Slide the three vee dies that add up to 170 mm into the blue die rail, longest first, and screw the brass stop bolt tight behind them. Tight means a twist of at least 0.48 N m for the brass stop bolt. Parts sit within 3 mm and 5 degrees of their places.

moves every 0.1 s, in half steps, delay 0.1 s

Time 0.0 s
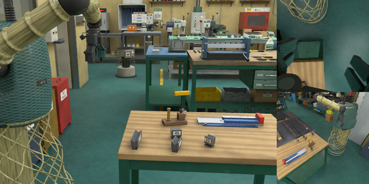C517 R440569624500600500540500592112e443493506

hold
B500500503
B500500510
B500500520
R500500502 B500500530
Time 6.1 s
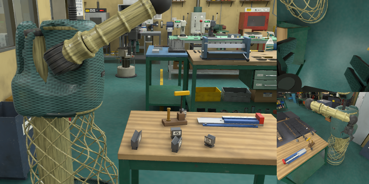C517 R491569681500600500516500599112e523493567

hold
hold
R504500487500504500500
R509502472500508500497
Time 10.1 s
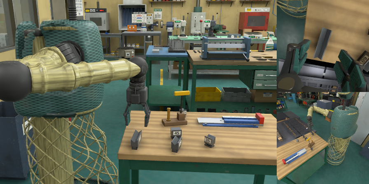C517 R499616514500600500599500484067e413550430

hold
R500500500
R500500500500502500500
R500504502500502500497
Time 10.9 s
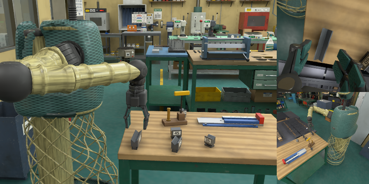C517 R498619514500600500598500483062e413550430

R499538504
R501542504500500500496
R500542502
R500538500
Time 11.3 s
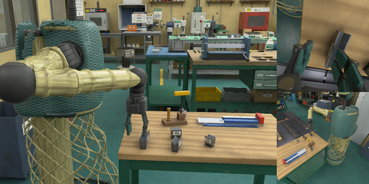C517 R498628515499600500599501483054e415551430

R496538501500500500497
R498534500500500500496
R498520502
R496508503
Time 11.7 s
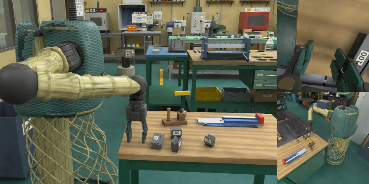C517 R498635515500600500599500483050e416552430

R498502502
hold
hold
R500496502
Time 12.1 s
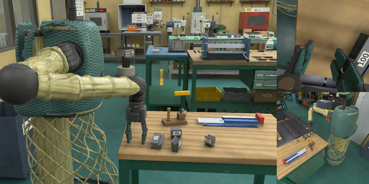C517 R498636515500600500599500483050e417552430

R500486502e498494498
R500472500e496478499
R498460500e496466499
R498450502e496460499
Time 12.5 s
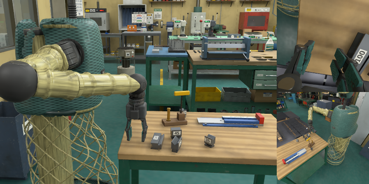C517 R498632515500600500599500483050e416550430

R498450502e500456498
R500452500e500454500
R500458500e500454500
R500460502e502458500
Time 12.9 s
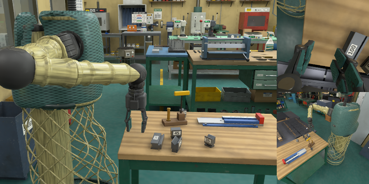C517 R498621515500600500599500483050e416541430

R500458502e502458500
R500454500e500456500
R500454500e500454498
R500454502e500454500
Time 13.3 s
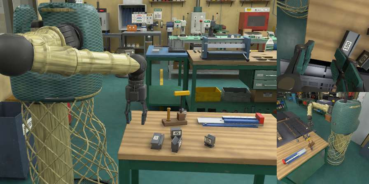C517 R498612515500600500599500483050e416532430

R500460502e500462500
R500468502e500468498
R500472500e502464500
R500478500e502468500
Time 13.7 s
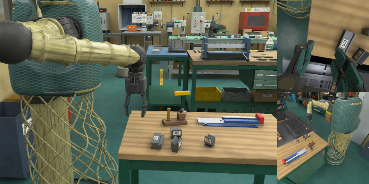C517 R498604515500600500599500483050e416523430

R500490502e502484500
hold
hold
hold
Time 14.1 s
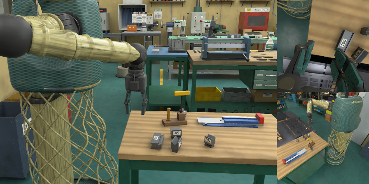C517 R498602515500600500599500483050e416519430

hold
R503500504502506498503
R505502503503510495508
R507506503505514493500
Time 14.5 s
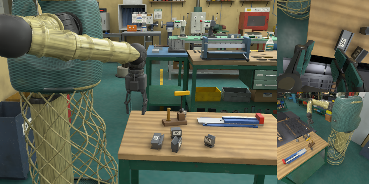C517 R498603515501600501598499480055e416519430

R511510502506520491508
R513512504508526488500
R515514503510528486507
R517514503511530484500
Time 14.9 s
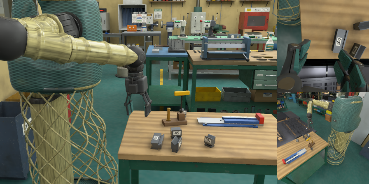C517 R501605515509599505593493464070e413521430

R517514503511532484508
R517514503510532486500
R519514502510530486508
R518514501509530484500
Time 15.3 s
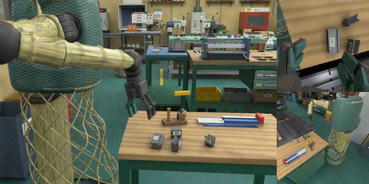C517 R505608516521597509581487443085e408523430

R516512501511532484507
R516512501511532484500
R519512502509530484508
R517514503509530484500
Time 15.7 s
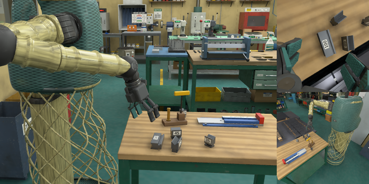C517 R508611516534593509564484425100e405525430

R517514503511530484507
R517514503511532484500
R515516503510532486500
R515518503510530486500
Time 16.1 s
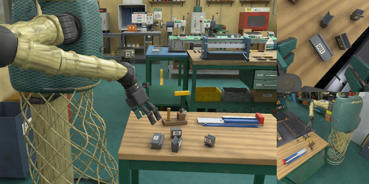C517 R512615516547588507543484411112e406526430

R515518501509530484500
R512516500509532484500
R511518502509532484500
R513518502509530484500
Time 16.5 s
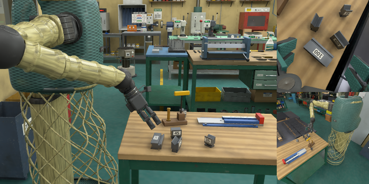C517 R515618516557582501519487403112e410526430

R513520502510530486500
R510520500511532486500
R508522498510532486500
R506518499508526486500
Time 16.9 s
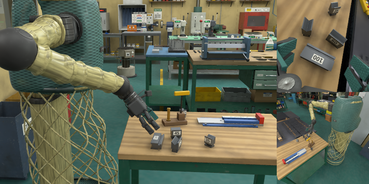C517 R518623516565576492495494400112e418528430

R504512501506522489500
R502508502506516491500
R502508502505512493500
hold
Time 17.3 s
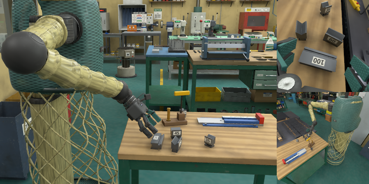C517 R518626516569571486480500402112e424530431

hold
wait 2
R500502500
R502506500
R502510502
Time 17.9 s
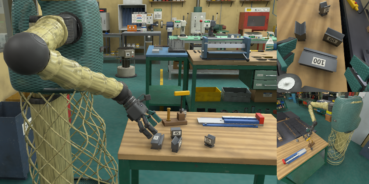C517 R519626516569571485479501402112e426531431

R504512501
R504512499
R502510502
R500510502
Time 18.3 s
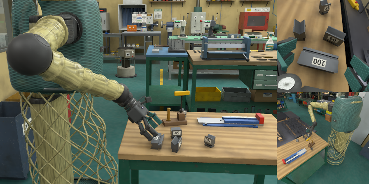C517 R519629516569571485479501402112e427532432

R500512502
R502512502e505512503
R502510502e504508501
R502510500e506502501
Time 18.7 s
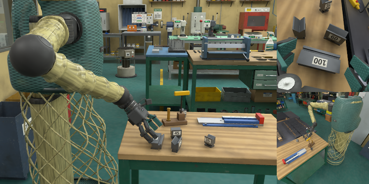C517 R520631516569571485479501402112e429533432

R500510500e509504504
R500512502e507508503
R500510502
R500510502
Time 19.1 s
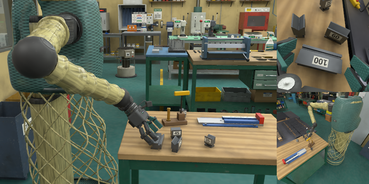C517 R520634516569571485479500402112e430534432

R498510502
R500510502
R500510502
R500512500
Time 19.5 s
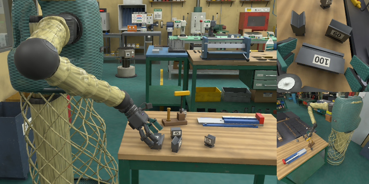C517 R520636516569571485479501402112e432535432

R500510500
hold
hold
hold
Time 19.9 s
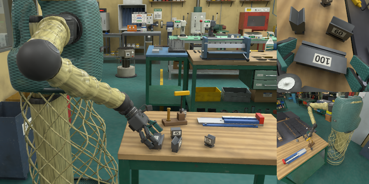C517 R520638516569571485479501402112e433536433

hold
R500500502500500500460
R500500502500500500460
R500498500500500500460
R500498500500500500460
R500498500500500500490
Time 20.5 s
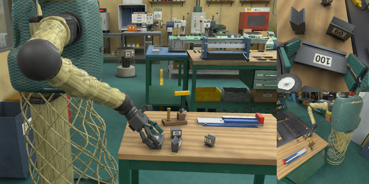C517 R520638516569571485479501402100e433536433

R500498500500500500490
R500498500500500500490
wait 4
R500492502
R500482502
R500468502
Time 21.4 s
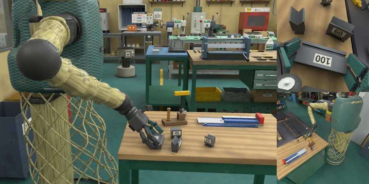C517 R520638516569571485479501402100e433535433

R498458502
R495444505
R499436504498502500500
R502438502502510510500
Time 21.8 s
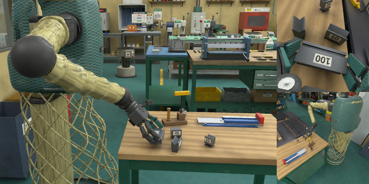C517 R520630516569571486479501402100e428533432

R509444502505518517500
R522448506506522521500
R532456510506522523500
R543466512506522523500
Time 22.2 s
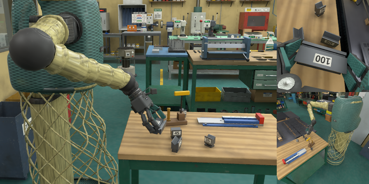C517 R522619516559579481468501405100e431527432

R549476513508522523500
R554486514510522522500
R556492514512524520500
R554492514512524520500e565488522
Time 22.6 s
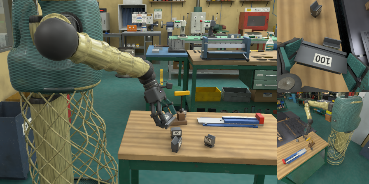C517 R532615518540589479453500412100e447521436

R553490512512522520500
R553490512514522520500
R554492514516522517500
R554494514516522517500
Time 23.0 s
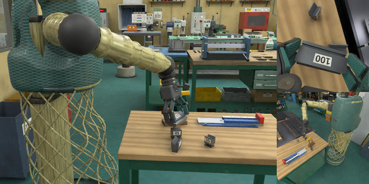C517 R543614520522596482438500421100e461519441

R554496514516522517500
R554496516517522515500
R553498520517522515500
R551494523519522515500
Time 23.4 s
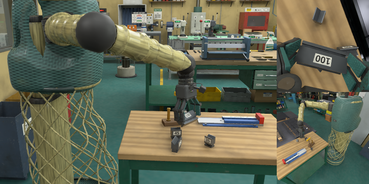C517 R555615523507599492426500433100e472518446

R548494527519522515500e534516520
R547494532519522513500
R545498534520522510500
R544498536520522510500
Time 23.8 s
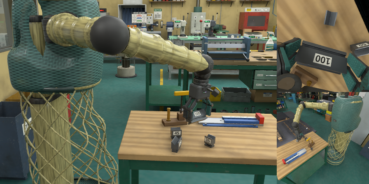C517 R566615528495600506416499446100e481521451

R542498537520522510500
R539500541522522510500
R535504544524522508500
R529504547524522508500
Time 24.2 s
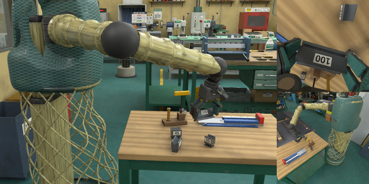C517 R575616536490597524408500461100e488526456

R527504548524522508500
R528502550523522506500
R528504550523522504500
R526504552525522503500e506542509
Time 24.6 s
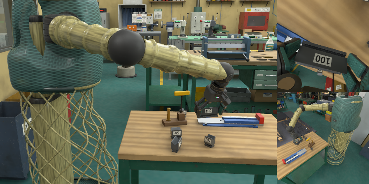C517 R582618547489590542403500476100e492532459

R525506554525524503500
R520510553525524501500
R516512552525522501500
R512514551526522499500
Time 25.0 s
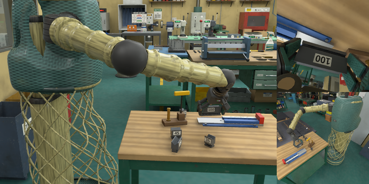C517 R588621558496581558400500493100e493540462

R509516549524522499500
R504514542516514499500
R501512535
R499508527
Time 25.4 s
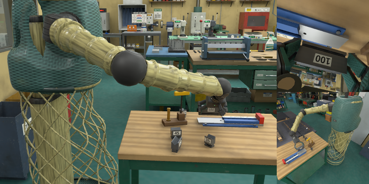C517 R591625568505571570400499507100e493548463

R498506519
R498500509
hold
hold
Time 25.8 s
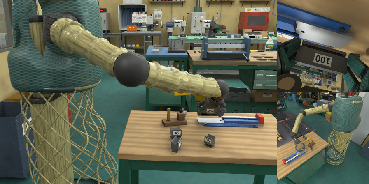C517 R591627573505571570400500508100e495549465

hold
hold
R498494500
hold
R498494500
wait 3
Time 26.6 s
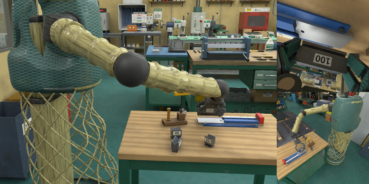C517 R591627573505571570400500508100e495549465

R500496500
R500500500
R500502500
R498504500
R498506502
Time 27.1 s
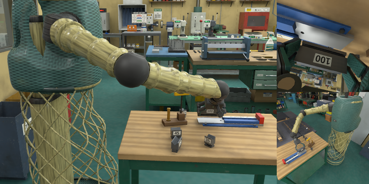C517 R591628573505571570400500508100e495550465

R498506502
R500504502
R500504502
R498504502
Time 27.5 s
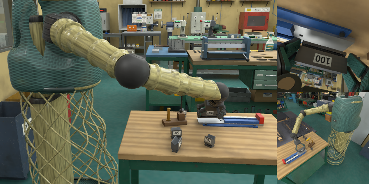C517 R591631573505571570400500508100e495551466

R498504500500500498500
R500504500
R500504502
R500506502
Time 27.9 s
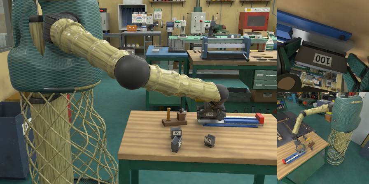C517 R591633573506571570400500508100e495552466

R500506500
R498504498
R498500498
R498502498
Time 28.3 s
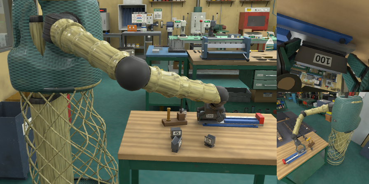C517 R591635573506571570400500508100e496553467

hold
R500496500
hold
hold
hold
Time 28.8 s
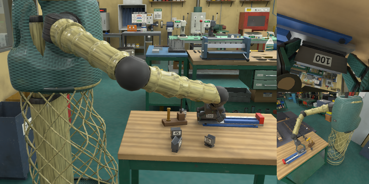C517 R591635573505571570400500508100e496553467

hold
hold
R498500500500500500514
hold
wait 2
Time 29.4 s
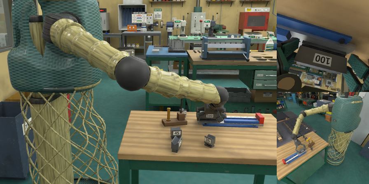C517 R591635573505571570400500508111e496553467

R500500502
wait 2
R500498500
R500494500
R500486498
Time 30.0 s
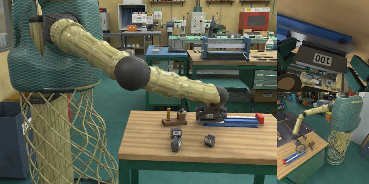C517 R591635573505571570400500508112e496553467

R500478500
R502470500
R502464502
R500464500
